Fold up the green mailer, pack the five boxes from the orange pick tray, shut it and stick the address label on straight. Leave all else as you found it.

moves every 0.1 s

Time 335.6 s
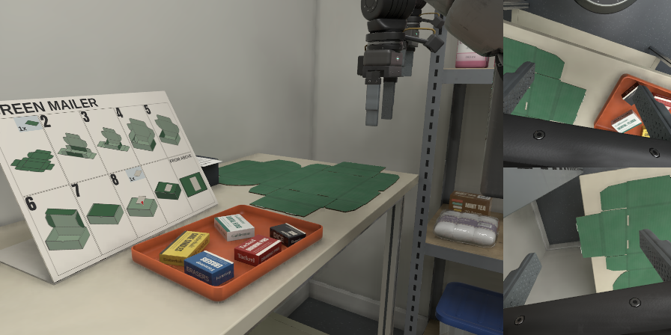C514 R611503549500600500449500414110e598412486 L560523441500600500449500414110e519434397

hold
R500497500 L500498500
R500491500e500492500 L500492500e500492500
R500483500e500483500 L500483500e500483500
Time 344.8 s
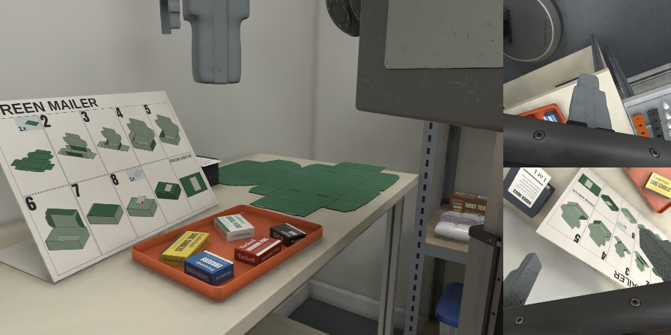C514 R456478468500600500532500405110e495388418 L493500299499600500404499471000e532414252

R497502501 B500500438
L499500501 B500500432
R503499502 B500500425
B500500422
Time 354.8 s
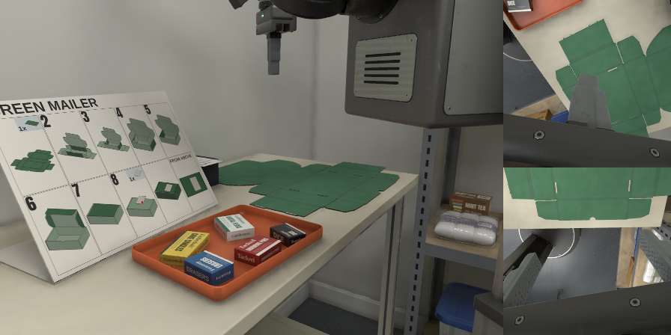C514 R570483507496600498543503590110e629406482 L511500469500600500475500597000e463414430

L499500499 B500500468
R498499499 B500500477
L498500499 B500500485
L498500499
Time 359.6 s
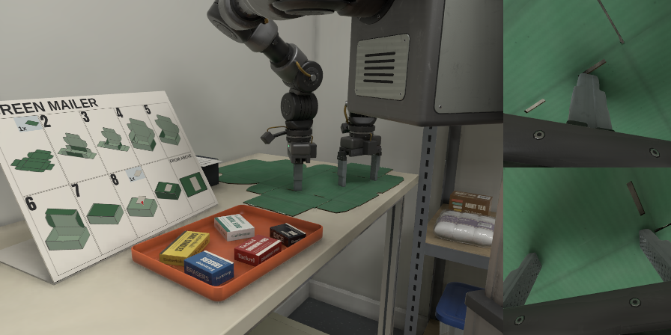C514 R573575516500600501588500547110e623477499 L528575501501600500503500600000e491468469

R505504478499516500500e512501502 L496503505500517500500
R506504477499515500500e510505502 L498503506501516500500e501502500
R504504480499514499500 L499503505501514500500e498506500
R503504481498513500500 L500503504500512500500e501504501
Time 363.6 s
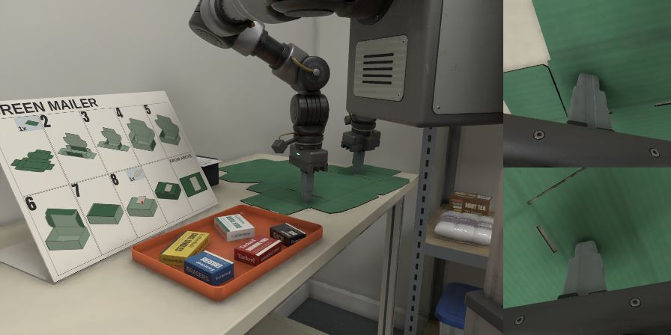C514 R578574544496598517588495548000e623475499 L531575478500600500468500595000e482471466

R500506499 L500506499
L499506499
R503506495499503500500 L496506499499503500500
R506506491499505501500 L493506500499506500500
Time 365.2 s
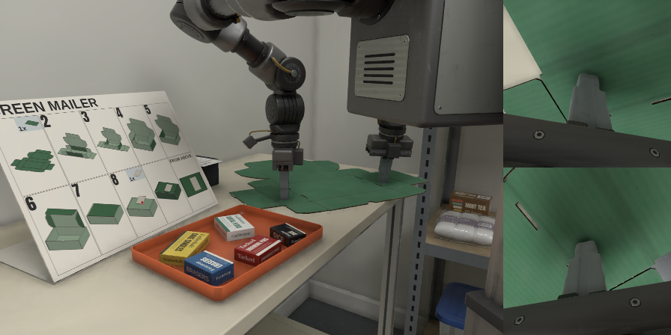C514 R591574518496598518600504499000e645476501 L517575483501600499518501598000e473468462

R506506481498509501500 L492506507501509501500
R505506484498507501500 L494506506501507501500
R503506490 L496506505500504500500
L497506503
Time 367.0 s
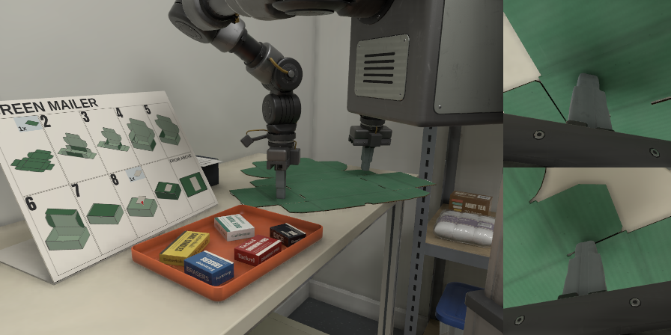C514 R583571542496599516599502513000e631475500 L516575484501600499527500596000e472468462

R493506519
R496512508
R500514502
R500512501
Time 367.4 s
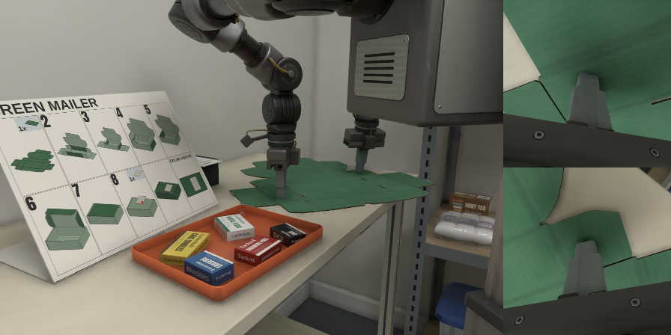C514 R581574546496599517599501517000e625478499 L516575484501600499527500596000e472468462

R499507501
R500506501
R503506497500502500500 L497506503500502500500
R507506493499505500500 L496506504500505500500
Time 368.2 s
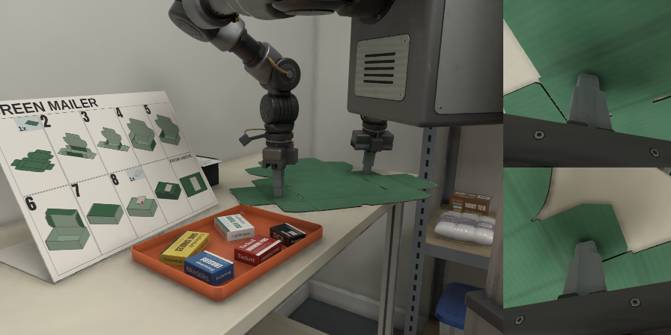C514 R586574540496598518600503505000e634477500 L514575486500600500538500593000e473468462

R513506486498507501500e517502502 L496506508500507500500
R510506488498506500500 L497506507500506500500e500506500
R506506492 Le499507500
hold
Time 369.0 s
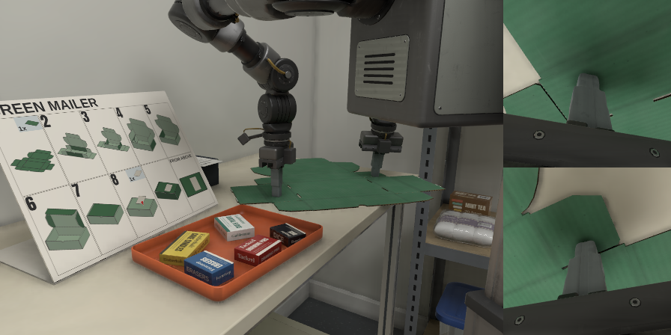C514 R590574536496598518600505497000e641477501 L514575488501600499545500589000e472468462

R502505496499501499500 L498506501500501500500
R503505494499502499500 L498506500500502500500
R504505491499502499500 L498506498500502501500
R504505489499502500500 L498506497500502501500
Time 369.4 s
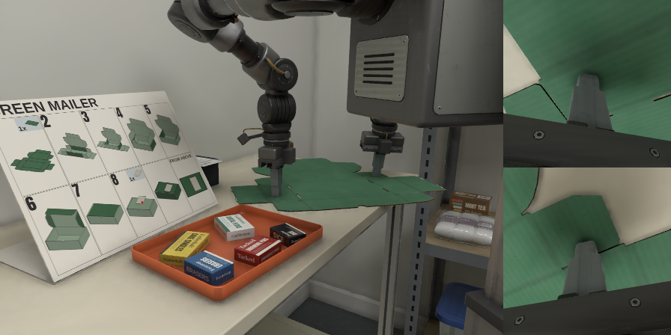C514 R591574534497598518600504495000e642476501 L513575488500600500547500588000e472468462

R504505490499502500500 L499506497500502500500
R503505491498502499500 L499506497
R502503494 L499503497499501500500
R501499497 L499499498
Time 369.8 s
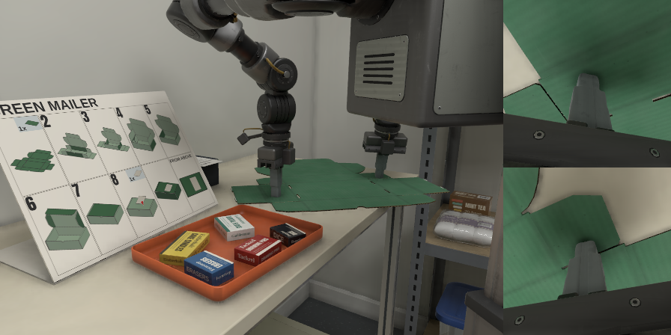C514 R592574532497598518600504493000e643476501 L513575488501600501549499587000e472468461

R500490499 L500491499
R499481499500500500540 L501481499
R494482495499498500540 L507476495500497500500
R488489490497496499540 L515479490500493500500
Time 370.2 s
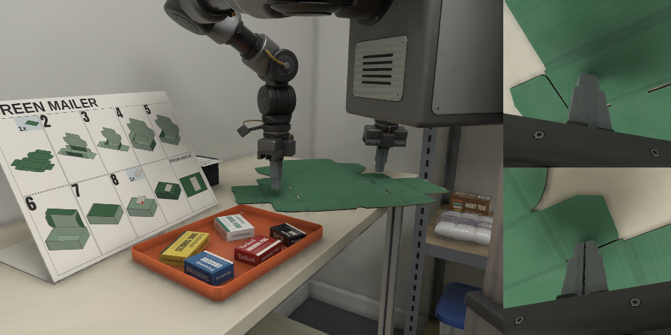C514 R591570531497599517600504493000e644473501 L513570487500600500549500587000e471464461

R481492486496494498540 L529483484500487500500
R476491485495493498540 L542488477500481500500
R474489483494492498540 L552491471500477500500e533500515
R475489482494492498540 L555494468499476500500e538503516
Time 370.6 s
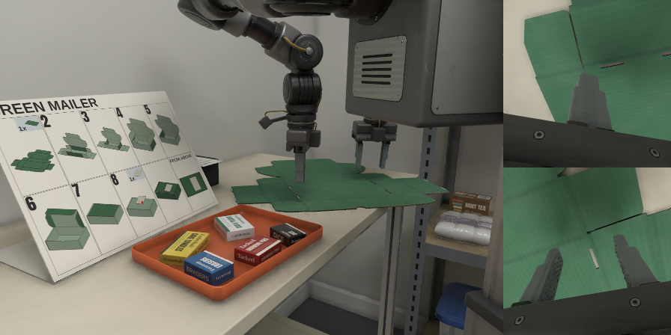C514 R581565524499600509600501504065e635470501 L530563477500600500525500597000e479462465

R475489481495492499540 L556495467499476500500e544505516
R476490482495493499531 L553496468499476500500e547505515
R479490486495494499500 L545496474500479500500
R483494489496495499500 L535497479500484500500
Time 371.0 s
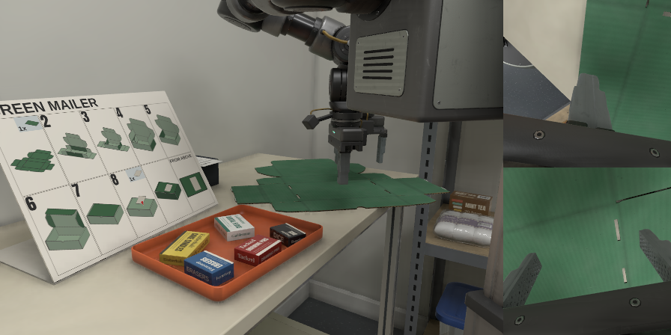C514 R572560517500600502599500514110e625467499 L551561465500600500492500600000e498463470

R491498493498497499500 L519500488500491500500
R496498498 L507499496500496499500
hold
hold
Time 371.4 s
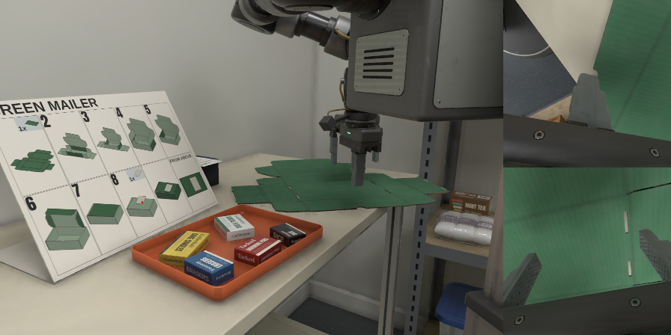C514 R569560516500600500599500517110e622467499 L556560461500600500483500599000e503464471

R500512498500501501500 L497510499500502500500
R500524496 L495520498
R500530497 L496525498500502501500
R499527499500501500500 L498524500
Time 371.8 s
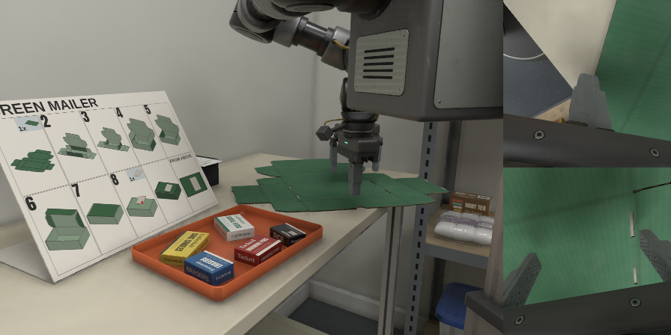C514 R569567515500600500599500516110e622472499 L555567461500600500485500599000e502470471

R500523500 L500522500
R501518500 L500518500
R500515499 L500513500
R500512499 L500509500
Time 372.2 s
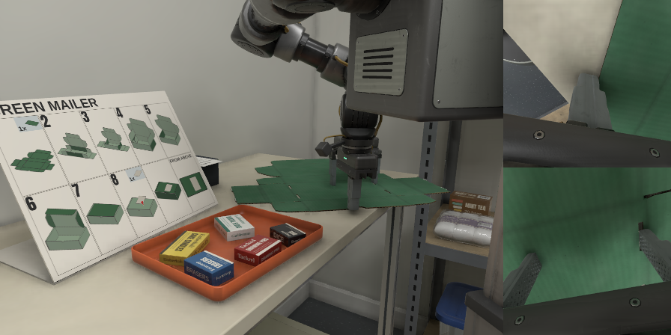C514 R569575515500600500599500515110e620477498 L555574461499600500486500599000e503476471

R500512499 L500505503
L499502507
L499501509
L499501508
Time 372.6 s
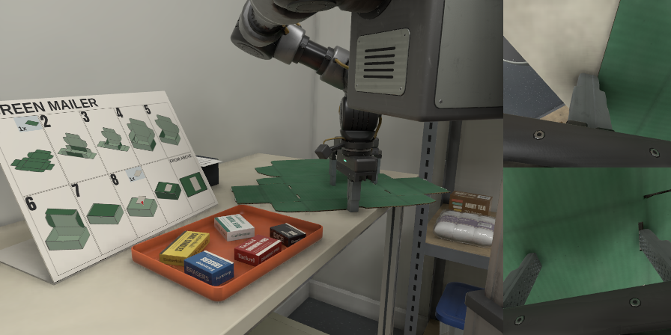C514 R569575515500600501599500515110e620478498 L555576462500600500486500599000e502477471

L499501508
L499500507
L499497507
L499493507
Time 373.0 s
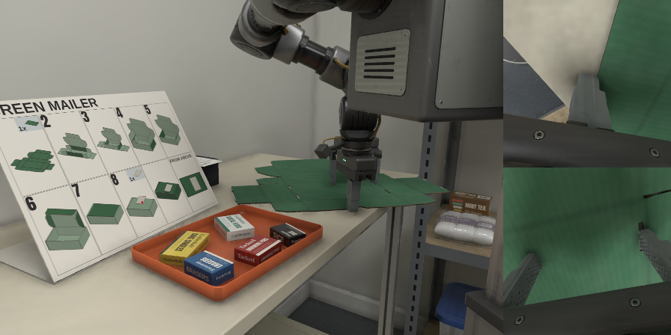C514 R569575515500600501599500515110e620478498 L555575462500600499486501599000e502477471

L499489508
R500512499 L499487508
L499485509e498484501
L499484511e498481501
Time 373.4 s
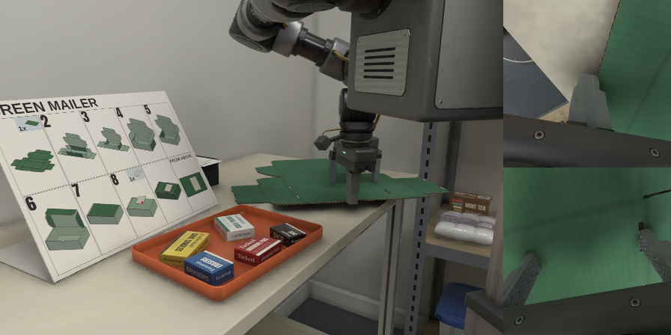C514 R569575515500600501599500514110e620478498 L554571462499600499486501599000e502473471

L499482514
L499482516
L498483520
L497485524
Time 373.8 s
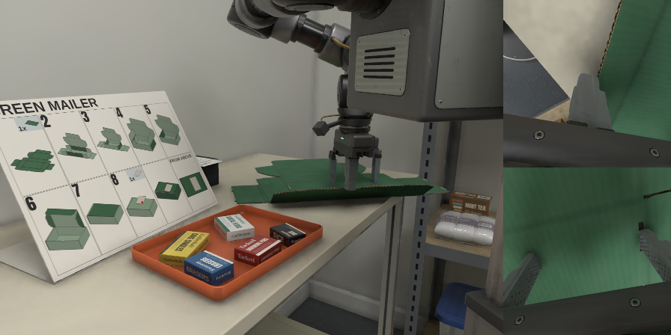C514 R569575515500600501599500514110e620478498 L554563467499600499486501599000e501466471

L496487529
L496491532
L494497534
L491502533
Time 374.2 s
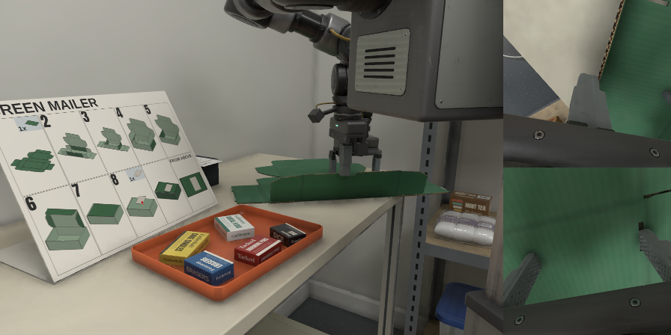C514 R569575515500600501599500514110e620478498 L552558477499600499486501599000e499462471

L480506531
L469510527
L467516522
L474520518502499501500
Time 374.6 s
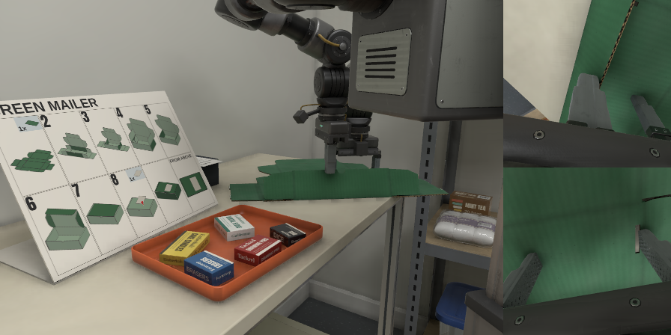C514 R569575515500600501599500514109e619478497 L544561488500600500486500599000e493463470

L485520516503499501500e496509500
L493518514504500501500e501508502
L497517511504500502500e505509502
Re501507499 L497518508503499501500e504511501
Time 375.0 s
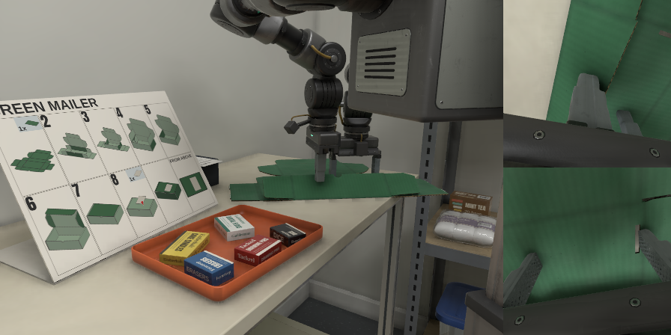C514 R569575515500600501599500514109e619478498 L541566492500600505486495599000e492466469

L497520508502499501500
L497521507501500501500
L497519505501500501500
R501511500 L497515504
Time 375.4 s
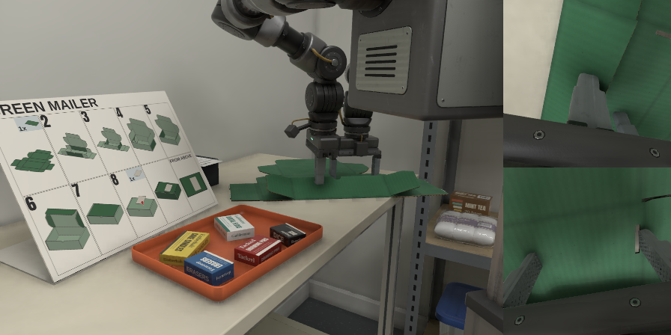C514 R569575515500600501599500514109e619478497 L541568493499600510485490598000e493468469

R501510500 L497504499498500500500
R501509500 L497490493497500500500
L495474483496500500500
R501509500 L491463473
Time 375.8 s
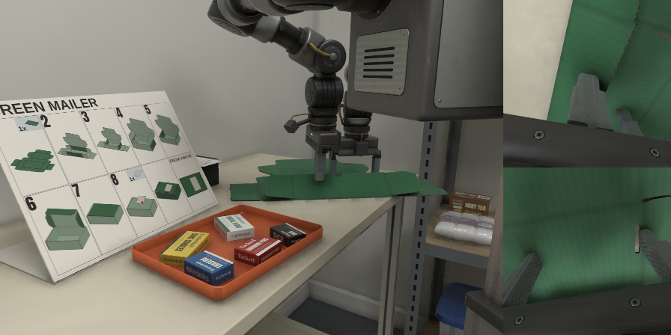C514 R569575515500600500599500514109e620478498 L540565491499600508486492599000e490464469

L485467465497500500500
L479478459496500500500e475480489
L476496459495500500500e474493489
L476511463495500500500e476506490
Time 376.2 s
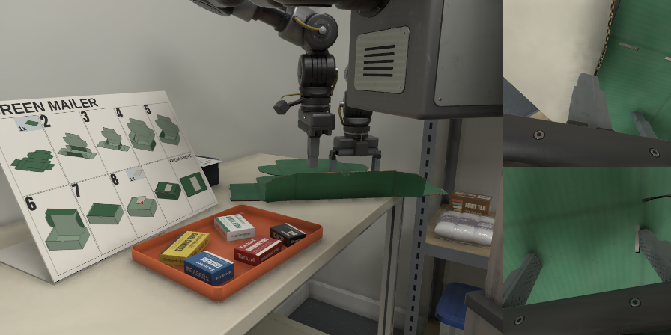C514 R569575515500600500599500514109e620478498 L533553476500600504486496599000e479456465

L480521472
L486522484
L493515494
L498507499
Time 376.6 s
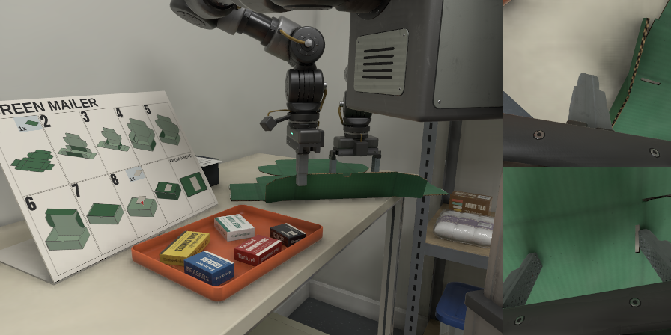C514 R569575515500600500599500514109e620478498 L526561465500600500485500599000e473462462

hold
hold
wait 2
L500501502
L500501503
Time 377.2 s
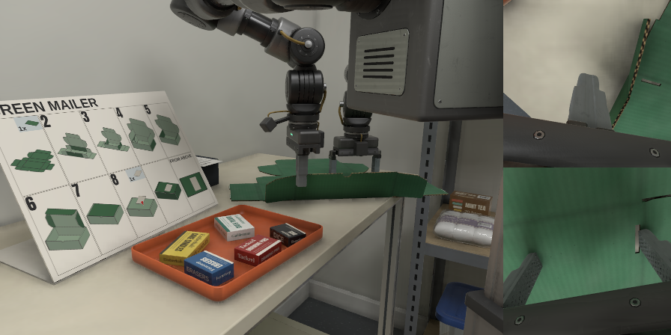C514 R569575515500600500599500514109e620478498 L526562465500600500486500599000e473463462

hold
hold
hold
L490515507500503500500
L481528511500506499500
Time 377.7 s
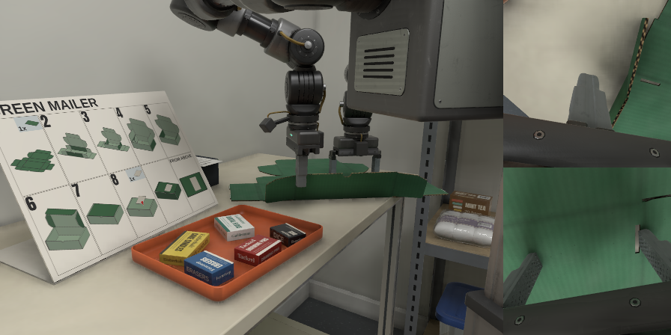C514 R569575515500600500599500514109e620478498 L526562466500600500486500599000e472464462

L481529510500505499500
L485521507
L484511510
L479504517
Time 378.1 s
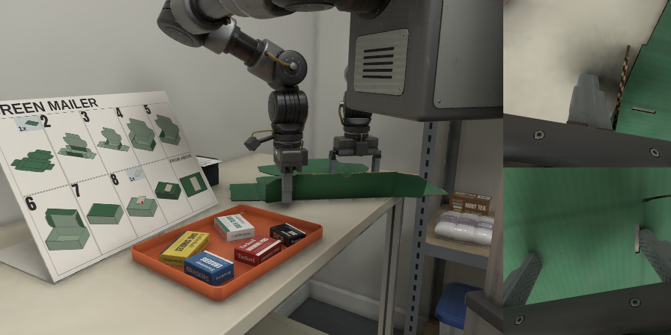C514 R569575515500600500599500514109e620478498 L517573470501600500492500600000e467471459

L478500525e493492496
Re501506500 L483501530e500494500
L493501534
L501500536
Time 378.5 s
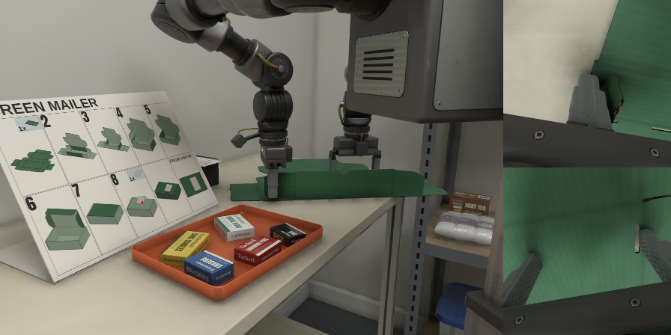C514 R569575515500600500599500514109e620478498 L510573481501600500492500600000e466469458

L511500533
L518501529
L525501523
L530501516
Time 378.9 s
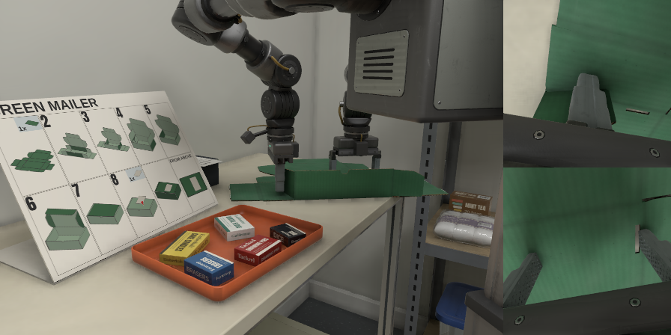C514 R569575515500600500599500514109e620478498 L517573493501600500492500600000e475470463

L533501507
L532501499
L529500492
L525501487e516499506
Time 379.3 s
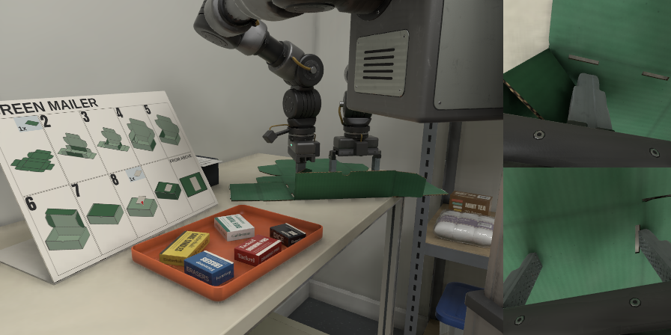C514 R569575515500600500599500514109e620478498 L530573493500600500492500600000e485472467

L519501484499500500500e511500504
L513501485e504501501
L506501491
L501501499
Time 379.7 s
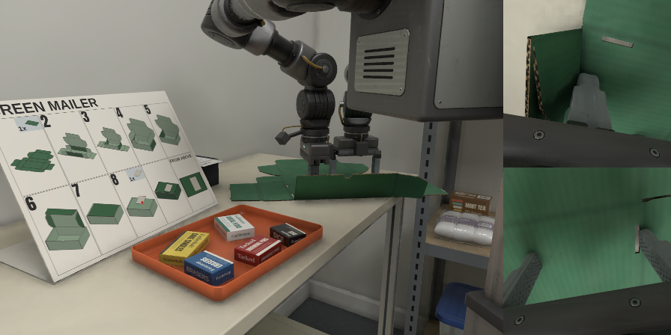C514 R569575515500600500599500514109e620478498 L536573487500600500492500600000e488472468

L496498513
R501506500499501500460 L492495526500502500540
R504494498499507500460 L490493535500508500540
R508480495500516500460 L490492536500516500540
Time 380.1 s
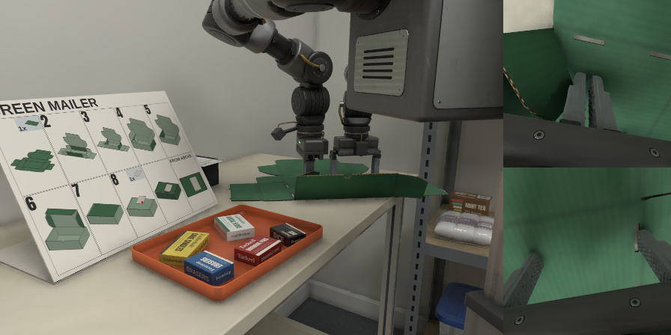C514 R569574514500600499599500511098e621478498 L533571495500600500496500600013e489470468

R512465490500527500460e521474506 L493490531500527500540
R515459483500535500460e521465506 L496490523501536500540
R517464476500542500460e522466505 L498491518501542500540
R516475472499546500460e520475503 L501495514501543500540
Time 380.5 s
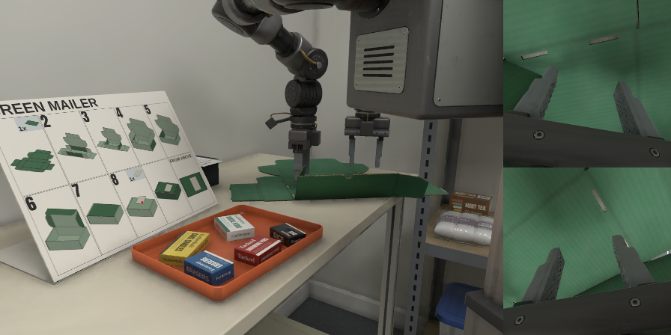C514 R574561510500600500596500472055e630466500 L531567506501600500536500593064e494464470

R516482470499549500460e516479501 L503499513500544500539
R517484469499549500467e514479500 L506502510500543500500e515498503
R519488461499546499500e513484500 L508504508501543500500e512506502
R520492455499542499500e511493500 L508503506501542500500e511506502
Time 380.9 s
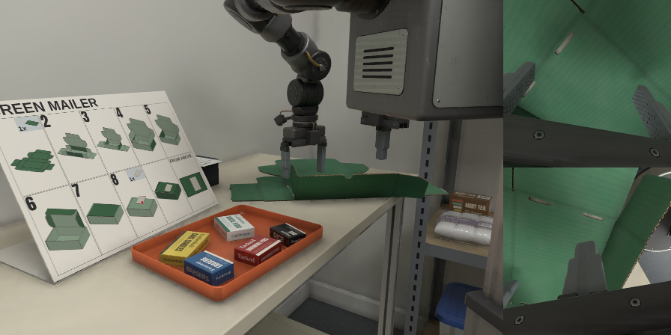C514 R582553494499600500549501413000e637458500 L534567511500600499588500548110e500463471

R519504451499535500500e507507501 L507504505501536500500e508507501
R517515454499527500500 L506504504501527500500e506506501
R513524465499517500500 L504512502500516500500
R508525478499509499500 L501519501
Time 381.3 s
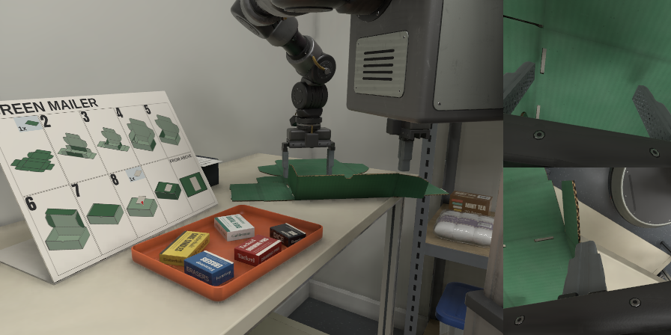C514 R588556478499600500513500401000e638463501 L536569512500600500599500510110e504466471

R504516489 L500522501
R501507496 L499520500e501522499
R500501499 L499512499
R500498500500500500500 L500502499
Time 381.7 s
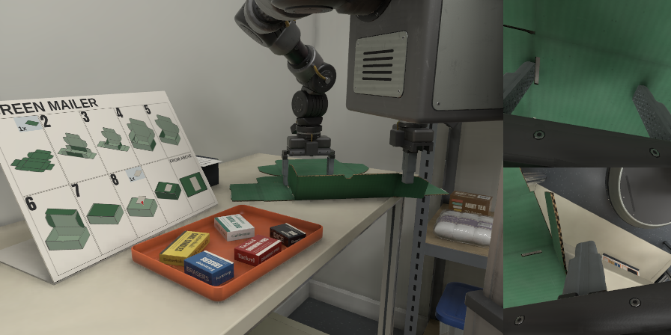C514 R590562474500600500508500400000e637468501 L536575513500600499600500508110e505470472

hold
R500498500
hold
hold
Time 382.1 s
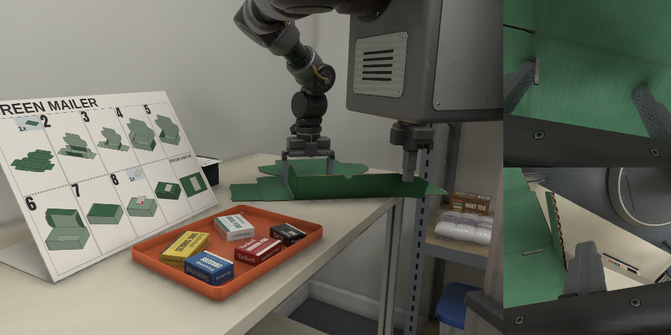C514 R590561474500600500508500400000e637467501 L536575513500600500600500508110e505470472

R502515501 L500502500
R504528502 L500504500e500507501
R506528503 L500506500e499510500
R509520506 L500507500e498509499
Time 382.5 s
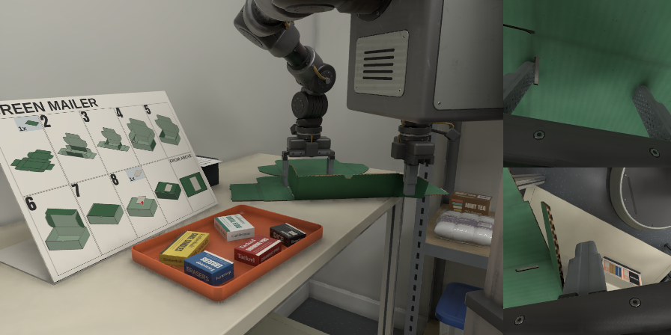C514 R591571474500600500508500400000e638474501 L536575513500600500600500508109e505471471

R514511513 Le499508500
R519504521
R517500528
R511500532
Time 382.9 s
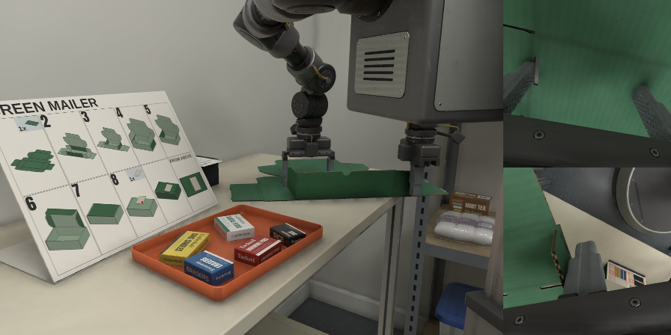C514 R598572483500600500508500400000e648475501 L536575513500600500600500508109e504472471

R501500534
R492500534
R483500531
R476500526e479497501
